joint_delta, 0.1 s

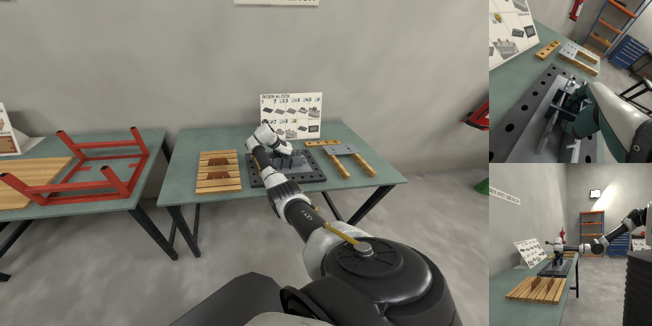R joints 45 23 49 -26 -92 104, 525 -568 71, 16 -14 -98, -46 -89 6, 27, tips 15 25 124, 24 68 126, 6 67 126, -10 41 61, -22 40 55. Torso joints 373. Base. Head -32 42. Camera 74 -49 636, 61 -39 -68, -53 -85 1

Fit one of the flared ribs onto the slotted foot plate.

R500500500500500500499t500501500i500500500m500501500r500500501l501499504
